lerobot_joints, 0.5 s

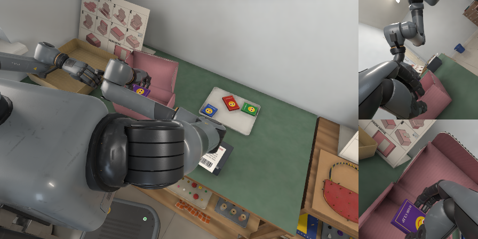R joints 37 30 -65 111 7 -94 86, 520 -18 119, 3 -2 -100, 98 -21 4, 49, tips 16 12 123, 26 78 125, 6 78 124, -15 78 121. L joints 52 64 -91 73 -5 70 38, 503 171 110, 3 -61 -80, 28 77 -57, 10, tips 17 -34 124, 25 -60 124, 6 -60 124, -14 -60 121. Torso joints 736. Base. Camera -66 -271 773, 58 6 -81, 19 -98 7
{"right_j1.pos": 37.3, "right_j2.pos": 30.3, "right_j3.pos": -65.0, "right_j4.pos": 111.2, "right_j5.pos": 6.9, "right_j6.pos": -93.8, "right_j7.pos": 86.1, "right_grip.pos": 51, "right_thumb_x.pos": 16.0, "right_thumb_y.pos": 12.3, "right_thumb_z.pos": 123.5, "right_index_x.pos": 26.4, "right_index_y.pos": 77.8, "right_index_z.pos": 124.6, "right_middle_x.pos": 5.6, "right_middle_y.pos": 78.0, "right_middle_z.pos": 124.3, "right_ring_x.pos": -15.3, "right_ring_y.pos": 77.6, "right_ring_z.pos": 120.7, "left_j1.pos": 51.8, "left_j2.pos": 64.0, "left_j3.pos": -91.1, "left_j4.pos": 73.1, "left_j5.pos": -4.7, "left_j6.pos": 70.3, "left_j7.pos": 38.4, "left_grip.pos": 10, "left_thumb_x.pos": 16.5, "left_thumb_y.pos": -33.7, "left_thumb_z.pos": 123.7, "left_index_x.pos": 24.7, "left_index_y.pos": -60.5, "left_index_z.pos": 124.3, "left_middle_x.pos": 5.6, "left_middle_y.pos": -59.8, "left_middle_z.pos": 124.3, "left_ring_x.pos": -13.8, "left_ring_y.pos": -60.5, "left_ring_z.pos": 121.1, "t1.pos": 736.3, "forward.pos": 0.0, "left.pos": 0.0, "turn_left.pos": 0.0}

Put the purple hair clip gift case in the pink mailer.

{"right_j1.pos": 36.0, "right_j2.pos": 26.1, "right_j3.pos": -69.0, "right_j4.pos": 99.2, "right_j5.pos": 5.0, "right_j6.pos": -83.0, "right_j7.pos": 87.4, "right_grip.pos": 36, "right_thumb_x.pos": 17.9, "right_thumb_y.pos": 34.4, "right_thumb_z.pos": 120.3, "right_index_x.pos": 25.5, "right_index_y.pos": 66.2, "right_index_z.pos": 123.3, "right_middle_x.pos": 5.6, "right_middle_y.pos": 71.2, "right_middle_z.pos": 123.1, "right_ring_x.pos": -15.5, "right_ring_y.pos": 75.3, "right_ring_z.pos": 121.0, "left_j1.pos": 51.8, "left_j2.pos": 64.0, "left_j3.pos": -91.1, "left_j4.pos": 73.0, "left_j5.pos": -4.6, "left_j6.pos": 70.4, "left_j7.pos": 38.3, "left_grip.pos": 11, "left_thumb_x.pos": 16.8, "left_thumb_y.pos": -33.6, "left_thumb_z.pos": 123.8, "left_index_x.pos": 24.6, "left_index_y.pos": -60.7, "left_index_z.pos": 124.3, "left_middle_x.pos": 5.6, "left_middle_y.pos": -59.1, "left_middle_z.pos": 123.6, "left_ring_x.pos": -14.0, "left_ring_y.pos": -60.1, "left_ring_z.pos": 121.1, "t1.pos": 736.4, "forward.pos": 0.1, "left.pos": 0.0, "turn_left.pos": 0.0}
